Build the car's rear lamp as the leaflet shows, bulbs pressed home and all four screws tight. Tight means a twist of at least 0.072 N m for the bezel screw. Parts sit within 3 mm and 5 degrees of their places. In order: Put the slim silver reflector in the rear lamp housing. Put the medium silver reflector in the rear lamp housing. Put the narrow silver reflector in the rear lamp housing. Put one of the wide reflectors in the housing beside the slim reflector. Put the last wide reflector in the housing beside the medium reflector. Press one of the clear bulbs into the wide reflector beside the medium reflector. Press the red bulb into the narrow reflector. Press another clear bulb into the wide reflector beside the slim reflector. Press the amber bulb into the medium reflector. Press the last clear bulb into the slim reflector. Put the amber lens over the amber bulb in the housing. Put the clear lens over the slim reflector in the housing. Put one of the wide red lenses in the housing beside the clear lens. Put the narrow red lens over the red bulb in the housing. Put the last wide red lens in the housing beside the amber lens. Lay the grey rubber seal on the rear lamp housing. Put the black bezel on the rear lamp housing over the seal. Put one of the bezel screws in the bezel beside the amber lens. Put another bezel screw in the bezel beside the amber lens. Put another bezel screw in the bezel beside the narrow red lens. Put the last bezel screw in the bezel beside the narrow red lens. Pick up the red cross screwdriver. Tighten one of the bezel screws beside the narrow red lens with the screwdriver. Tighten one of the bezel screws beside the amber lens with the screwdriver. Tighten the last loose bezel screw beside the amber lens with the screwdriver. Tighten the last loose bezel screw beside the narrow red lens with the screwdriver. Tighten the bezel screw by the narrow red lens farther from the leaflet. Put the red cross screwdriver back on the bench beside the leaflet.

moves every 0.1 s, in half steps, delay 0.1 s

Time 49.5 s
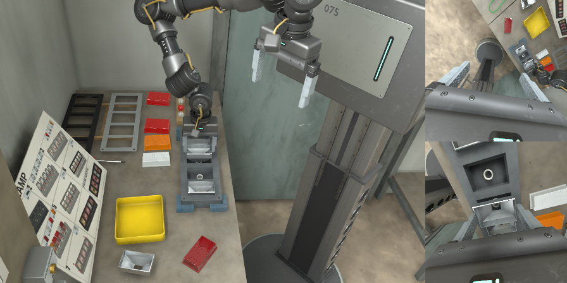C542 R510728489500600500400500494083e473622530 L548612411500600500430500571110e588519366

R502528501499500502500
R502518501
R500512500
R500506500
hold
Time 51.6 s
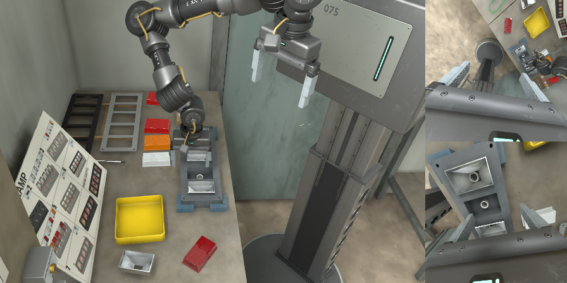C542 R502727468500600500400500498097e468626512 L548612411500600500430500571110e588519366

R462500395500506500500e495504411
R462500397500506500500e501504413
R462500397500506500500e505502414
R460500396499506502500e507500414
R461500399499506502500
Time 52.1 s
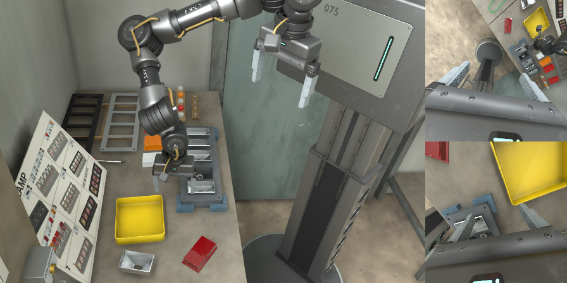C542 R491727440501600500400501504097e467627488 L548612411500600500430500571110e588519366

R460498396500506500504
R461496399500506500500
R461494399499506502500
R462498397499506502500
R465500398500506500500
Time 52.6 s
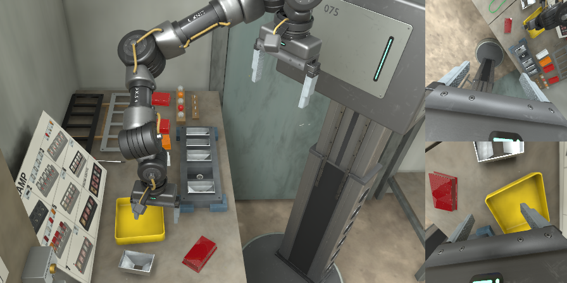C542 R480727413501600500400501509101e471627465 L548612411500600500430500571110e588519366

R471500408500506500500
R473500421499504502500
R478500441499502502503
R483498458499502502500
R490500476
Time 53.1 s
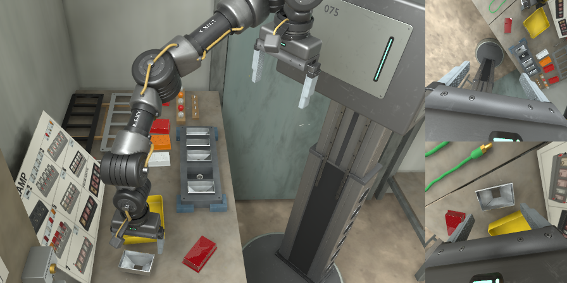C542 R472727391501600500401501514101e484626441 L548612411500600500430500571110e588519366

R495500488499502502497
R497500495
hold
hold
hold
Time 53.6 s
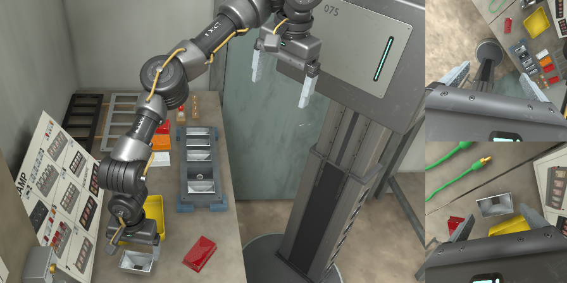C542 R470727387500600500401500515100e488626436 L548612411500600500430500571110e588519366

hold
R501516498
R501530496
R502538494
R499534496
R501526498e550520471
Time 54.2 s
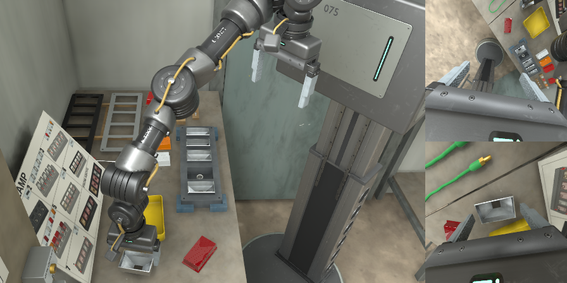C542 R471733386501600500401501515100e494630432 L548612411500600500430500571110e588519366

R499512498e530510482
Re515504492
R498502499
hold
R500500500500500500477
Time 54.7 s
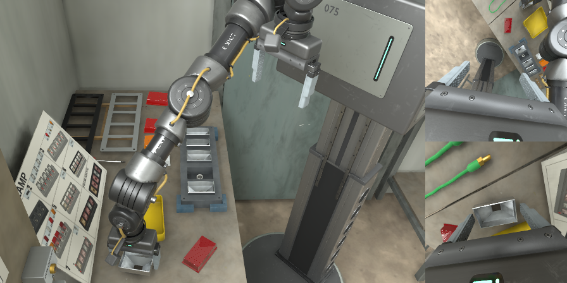C542 R470736386500600500401500515100e502633427 L548612411500600500430500571110e588519366

R500500500
Re490496505
hold
hold
hold
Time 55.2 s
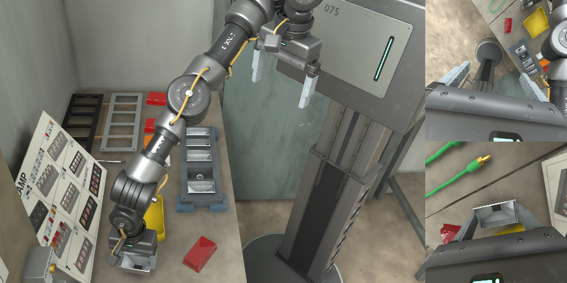C542 R470736386500600500401500515083e501632428 L548612411500600500430500571110e588519366

R500500500500500500493
R500498500500500500504
hold
R500500500
hold
hold
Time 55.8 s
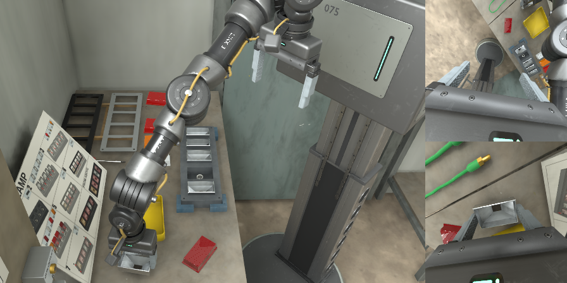C542 R470736386500600500401500515083e501632428 L548612411500600500430500571110e588519366

hold
R502486501
R502470499
R499450498
R499442502
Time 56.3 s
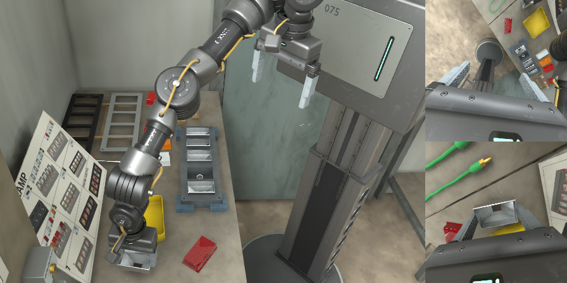C542 R471732386500600500401500515083e496629431 L548612411500600500430500571110e588519366

R502442509500498500500
R509452519
R517470534501498498500
R523486549501496498500
R533494566500494500500
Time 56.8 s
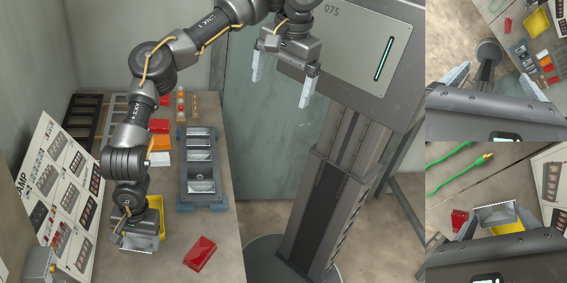C542 R473720391500600500401500513083e481621442 L548612411500600500430500571110e588519366

R539498580500494500500
R542500590501494498500
R548502600501494498500
R549502602501494498500
R550502600501492498500
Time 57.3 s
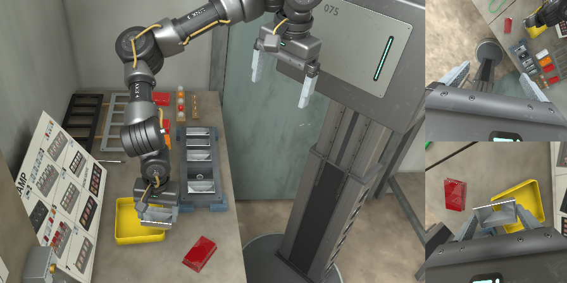C542 R484719414499600500400499508083e470623464 L548612411500600500430500571110e588519366

R548502600501492498500
R546502599501492498500
R546500599502492499500e490502570
R545500601502494501500e493502567
R548500600500494500500e497502568
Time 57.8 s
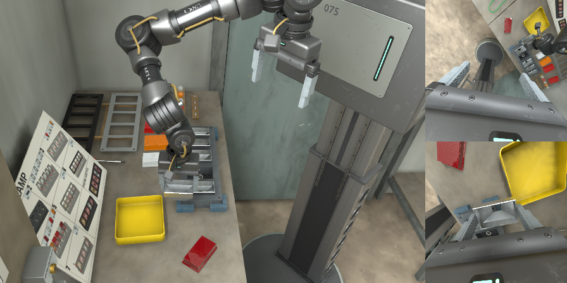C542 R497720441500600500400500501083e466625485 L548612411500600500430500571110e588519366

R550500598501492498500e502506570
R543498586501494498500e505506562
R535498573500496500500
R525500555500496500500
R519502541
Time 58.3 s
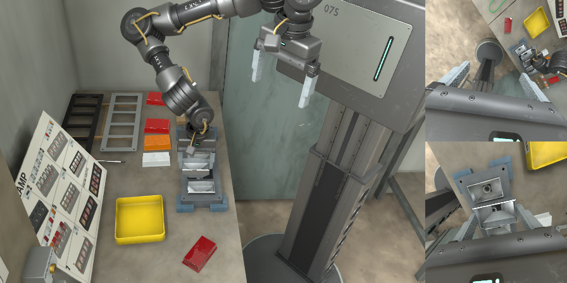C542 R508719463500600500400500496083e467626502 L548612411500600500430500571110e588519366

R516508532502496499500
R512512524
R506512516
R502510507
hold
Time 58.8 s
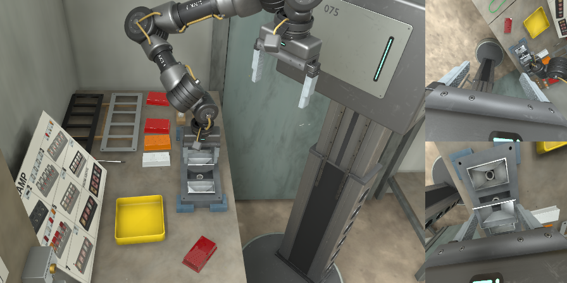C542 R511722470500600501400500493083e468628509 L548612411500600500430500571110e588519366

hold
hold
hold
R500500500
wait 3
R502510501
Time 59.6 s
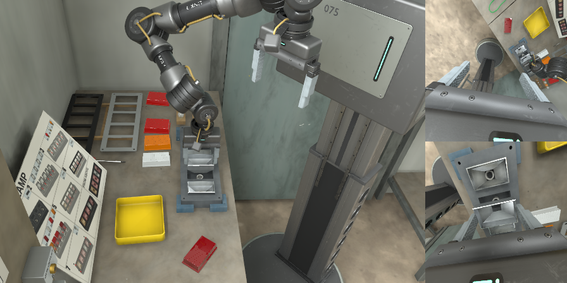C542 R511722470500600501400500493083e469628509 L548612411500600500430500571110e588519366

R502522499
R501536496498500501500
R499544496
R501540498
R500530500
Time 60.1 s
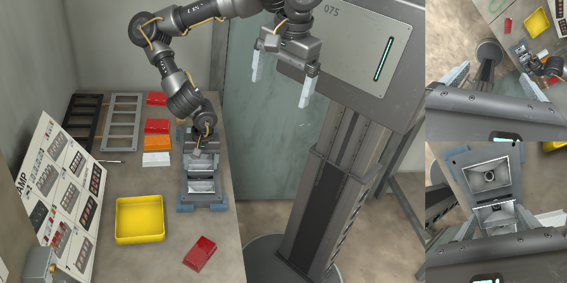C542 R511730470500600500400500493083e471632510 L548612411500600500430500571110e588519366

R498518499
R500510500
R500506500
hold
hold
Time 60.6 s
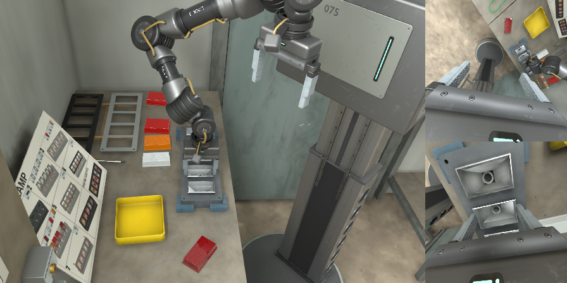C542 R511734469500600500400500493083e472634511 L548612411500600500430500571110e588519366

hold
R500500500
hold
hold
hold
R500500500500500500514
R500500500500500500510
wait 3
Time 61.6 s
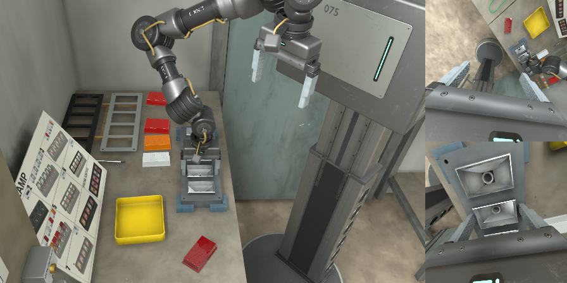C542 R511734469500600500400500493093e472634511 L548612411500600500430500571110e588519366

hold
R500494500
R500480500
R498470506500500500497
R494468519500500500507
R490474535500500500490
